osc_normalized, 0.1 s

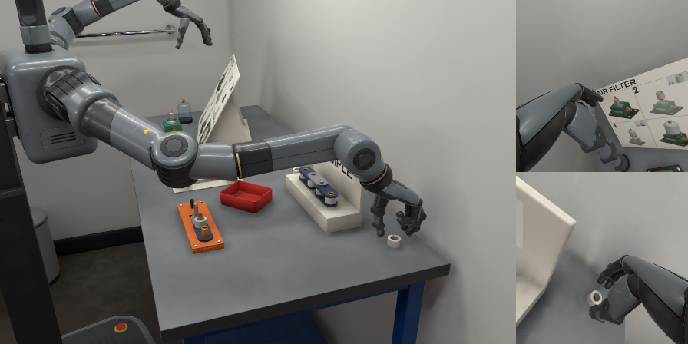R 593 -694 40, 0 0 -100, 94 -34 0, 43, tips 17 17 124, 26 77 125, 6 77 125, -13 40 67. L 591 282 321, 1 0 -100, -100 0 -1, 96, tips 17 13 122, 29 -106 123, 6 -107 125, -18 -107 121. Base. Camera -106 -1281 560, 48 78 -40, 85 -53 -2

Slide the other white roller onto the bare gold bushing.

[0.003, -0.004, -0.044, 0.000, 0.000, 0.000, 0.23, 0.000, -0.024, 0.006, 0.000, 0.000, 0.000, 0.000, 0.000, 0.000, 0.000, 0.000, 0.000, 0.000, 0.000, 0.000, 0.000, 0.000, 0.000, -1.00, 0.000, 0.000, 0.000, 0.000, 0.000, 0.000, 0.000, 0.000, 0.000, 0.000, 0.000, 0.000, 0.000, 0.000, 0.000]
